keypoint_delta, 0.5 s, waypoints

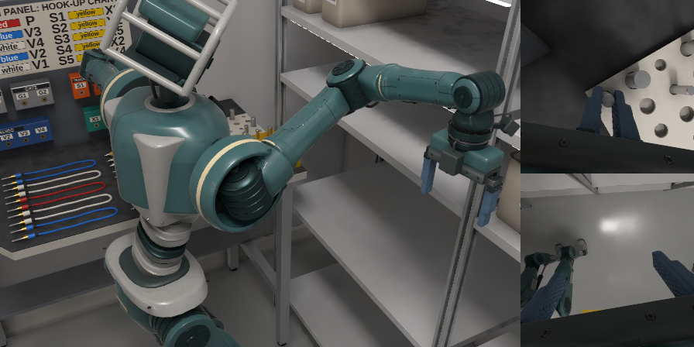R 336 570 795, 0 100 0, 59 0 -81, 110. L -234 895 1751, 12 91 41, 96 0 -28, 14. Base. Camera 936, 0 54 84, 100 1 0

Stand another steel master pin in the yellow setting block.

R500500500 L510423490487501502514501495 B500500500
